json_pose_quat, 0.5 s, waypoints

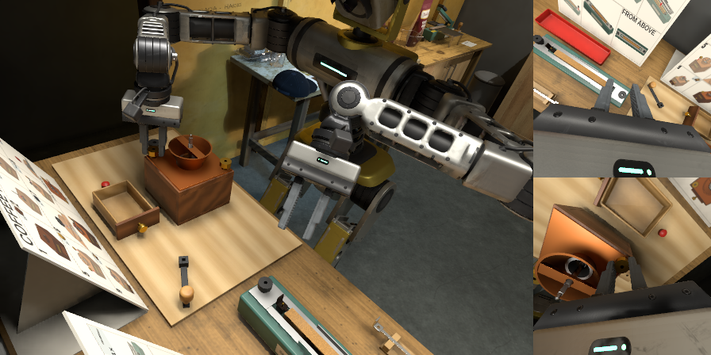R 464 -165 129, 0 0 -100, 72 -69 0, 23. L 462 225 216, 63 23 -74, 34 -94 0, 30. Base. Camera 854 452 643, -63 -49 -61, -70 70 16
{"right": {"position": [0.464, -0.165, 0.129], "rotation": [0.001, 0.920, 0.391, 0.000], "gripper": 0.023}, "left": {"position": [0.462, 0.225, 0.216], "rotation": [0.060, -0.919, -0.163, -0.354], "gripper": 0.030}, "base": [0.000, 0.000, 0.000]}

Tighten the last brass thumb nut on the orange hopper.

{"right": {"rotation": [-0.003, 0.990, -0.140, 0.004], "gripper": 0.000}}
